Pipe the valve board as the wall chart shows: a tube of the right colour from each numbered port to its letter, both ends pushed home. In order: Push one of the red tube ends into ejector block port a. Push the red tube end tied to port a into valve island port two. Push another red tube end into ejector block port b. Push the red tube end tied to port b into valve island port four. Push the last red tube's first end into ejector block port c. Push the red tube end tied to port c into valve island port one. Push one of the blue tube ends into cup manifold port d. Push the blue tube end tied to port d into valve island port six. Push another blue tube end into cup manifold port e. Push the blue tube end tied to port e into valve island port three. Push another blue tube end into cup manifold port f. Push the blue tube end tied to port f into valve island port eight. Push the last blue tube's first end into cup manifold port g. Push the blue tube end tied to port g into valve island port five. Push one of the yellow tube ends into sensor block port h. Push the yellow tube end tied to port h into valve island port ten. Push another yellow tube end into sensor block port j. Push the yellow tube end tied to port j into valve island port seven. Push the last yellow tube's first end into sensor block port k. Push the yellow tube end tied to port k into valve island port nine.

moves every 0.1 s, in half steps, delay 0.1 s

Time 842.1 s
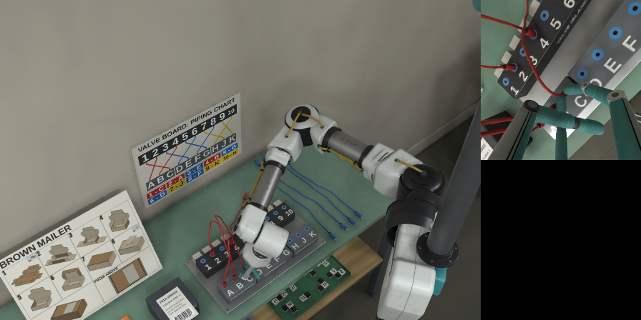C548 R494870473473592528564539433036t500553655i510506700m493506701e540778533

Ri493498498m506499498
Ri502503499m496505499
Ri507506499m489509499
Ri511509499
Ri510506501m488507501
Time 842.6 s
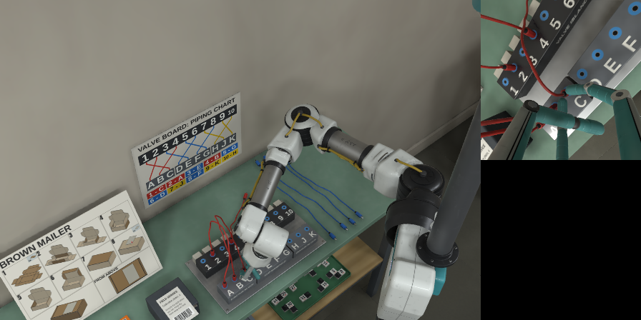C548 R494871473473592528564539433045t500553655i513510699m486511700e540778533

Ri503500501m497499501
Ri499496501m501496500
Ri497496500
hold
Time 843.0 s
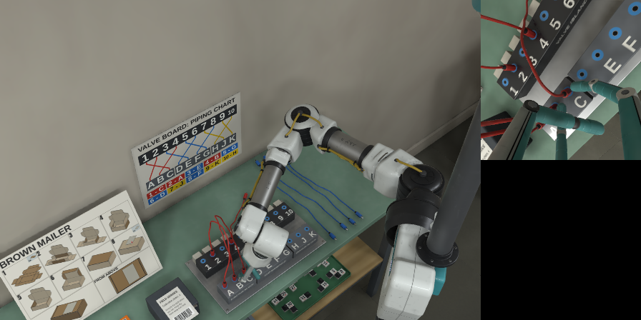C548 R494871473473592528564539433052t500553655i519511700m481512701e540778533

Rm501499499
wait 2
R513480487
R524460475
R537432461502498499500
R541410464502492496500
